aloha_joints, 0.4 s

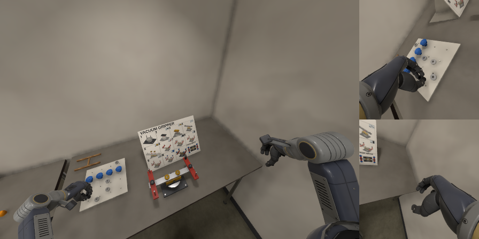R joints 82 51 -54 123 42 -105 27, 393 -389 369, 0 0 -100, 92 -39 0, 44, tips 15 18 124, 24 76 125, 6 76 125, -10 40 66, -22 39 59. L joints 85 22 -44 75 46 -69 -58, 410 476 84, 0 0 -100, -99 17 0, 7, tips 15 -35 124, 24 -57 125, 6 -58 125, -10 -41 57, -21 -41 52. Torso joints 780. Base. Camera 119 -5 804, 79 -5 -61, -7 -100 0
[1.481, 0.384, -0.769, 1.307, 0.799, -1.208, -1.012, 0.08, 0.015, -0.035, 0.124, 0.024, -0.057, 0.125, 0.006, -0.058, 0.125, -0.010, -0.041, 0.057, -0.021, -0.041, 0.052, 1.433, 0.890, -0.937, 2.145, 0.739, -1.838, 0.475, 0.46, 0.015, 0.018, 0.124, 0.024, 0.076, 0.125, 0.006, 0.076, 0.125, -0.010, 0.040, 0.066, -0.022, 0.039, 0.059, 0.780, 0.000, 0.000, 0.000]

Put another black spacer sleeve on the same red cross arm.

[1.462, 0.170, -0.812, 1.622, 0.594, -1.290, -0.836, 0.00, 0.016, -0.045, 0.121, 0.023, -0.051, 0.123, 0.006, -0.054, 0.123, -0.011, -0.042, 0.056, -0.021, -0.041, 0.052, 1.433, 0.890, -0.937, 2.145, 0.739, -1.838, 0.476, 0.46, 0.015, 0.018, 0.124, 0.024, 0.076, 0.125, 0.006, 0.077, 0.125, -0.010, 0.040, 0.066, -0.021, 0.039, 0.059, 0.780, 0.000, 0.000, 0.000]
